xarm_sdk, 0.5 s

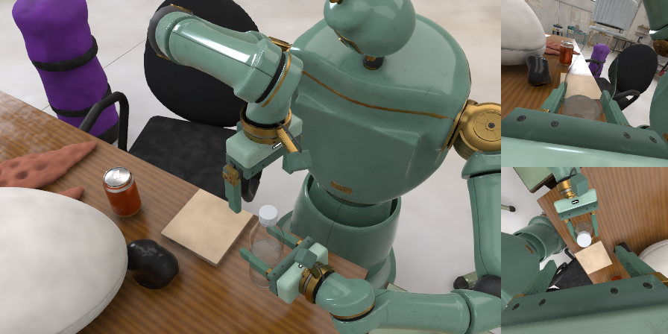R 514 -50 270, 0 -1 -100, 96 -27 0, 110. L 518 -49 104, -23 -96 -18, -97 23 0, 63. Camera 901 158 786, -58 -35 -73, -52 86 0
right.set_servo_cartesian([513.6, -49.6, 269.5, -179.9, 0.4, 74.1])
right.set_gripper_position(850)
left.set_servo_cartesian([518.4, -49.0, 103.7, 179.5, -79.7, -102.8])
left.set_gripper_position(486)

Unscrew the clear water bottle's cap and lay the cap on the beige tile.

right.set_servo_cartesian([520.9, -36.8, 258.2, -180.0, 0.1, 54.2])
left.set_servo_cartesian([518.4, -49.2, 103.5, 179.2, -79.7, -102.5])
left.set_gripper_position(410)
